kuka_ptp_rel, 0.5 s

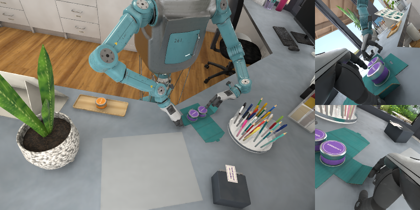R joints 75 56 -113 115 13 -36 101, 427 -174 8, -8 31 -95, 99 13 -4, 21, tips 16 22 106, 17 72 108, 6 44 75. L joints 39 31 -49 81 109 -56 -81, 451 54 43, 0 -50 -87, -1 87 -50, 56, tips 15 2 125, 15 -94 125, 7 -44 74. Torso joints 284. Base. Camera 851 -627 773, -54 40 -74, 48 87 12

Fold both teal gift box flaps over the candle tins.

R: PTP_REL {A1 1.04, A2 -0.13, A3 -0.42, A4 -0.05, A5 0.62, A6 2.59, A7 -2.41}
R: GRIP(21.7)
L: PTP_REL {A1 0.54, A2 -0.09, A3 -0.45, A4 1.76, A5 -1.06, A6 0.79, A7 2.42}
L: GRIP(54.5)
L: SET_thumb({thumb_x 0.1, thumb_y -1.3, thumb_z -1.2})
